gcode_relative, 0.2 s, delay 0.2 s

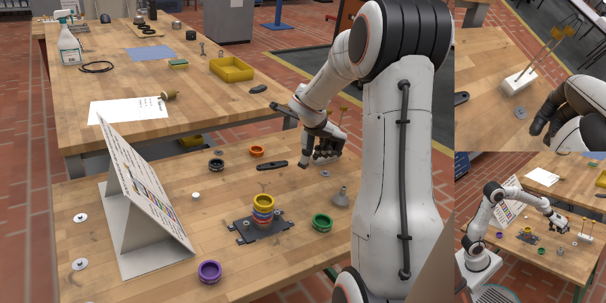R 626 -277 116, -1 2 -100, 44 -90 -2, 25, tips 22 30 159, 25 91 157, 9 62 105, -14 57 93, -30 55 84. Base. Camera -100 295 725, 78 -30 -55, -34 -94 3

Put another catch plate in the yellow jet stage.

G91 G1 X15.0 Y-31.2 Z-9.0 A0.0 B-0.4 C-3.0 S8.9
M100 (thumb) 0.4 4.2 0.4
